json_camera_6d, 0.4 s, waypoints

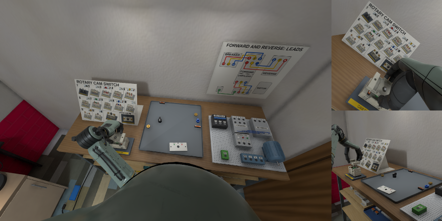R -302 147 787, 0 61 79, 12 -78 61, 51, tips 19 21 148, 27 91 150, 5 91 150, -16 85 145. Base. Camera 833, 0 -61 -79
{"arm": {"position": [-0.302, 0.147, 0.787], "rotation": [-0.993, -0.094, 0.071, 0.118, -0.784, 0.610], "gripper": 0.051, "thumb": [0.019, 0.021, 0.148], "index": [0.027, 0.091, 0.150], "middle": [0.005, 0.091, 0.150], "ring": [-0.016, 0.085, 0.145]}, "base": [0.000, 0.000, 0.000]}

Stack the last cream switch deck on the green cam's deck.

{"arm": {"position": [-0.302, 0.151, 0.791], "rotation": [-0.993, -0.094, 0.071, 0.117, -0.784, 0.609], "gripper": 0.037, "thumb": [0.020, 0.035, 0.146], "index": [0.027, 0.083, 0.149], "middle": [0.006, 0.084, 0.149], "ring": [-0.016, 0.086, 0.145]}, "base": [0.000, 0.000, 0.000]}
